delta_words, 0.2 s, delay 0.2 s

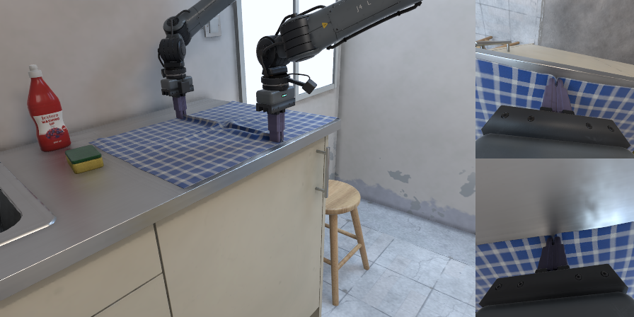R -209 278 1099, 0 100 0, 71 0 71, 3. L 81 278 812, 0 100 0, -70 0 -71, 3. Base. Camera 1203, -2 38 93, 100 7 0

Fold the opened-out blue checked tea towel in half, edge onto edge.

R left 1 up 50 near 3 tipaway 0 open 3 L left 1 up 50 near 3 tipaway 0 open 3 B500500500
